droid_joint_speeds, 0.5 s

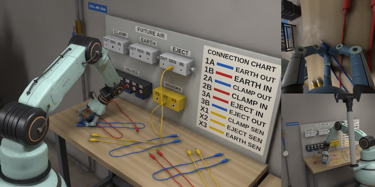R joints -18 56 81 34 63 34, 405 286 7, -49 40 -78, 61 -48 -63, 6, tips 0 -12 132, 11 5 132, -9 2 133. Torso joints 280. Base. Camera -397 -860 880, 64 61 -46, 69 -72 0

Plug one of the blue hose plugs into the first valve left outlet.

[0.00, -0.03, 0.02, 0.00, 0.01, 0.01, 1.00, 0.000, 0.006, -0.004, -0.008, -0.005, -0.007, 0.010, -0.006, -0.007, 0.000, 0.000, 0.000, 0.000]
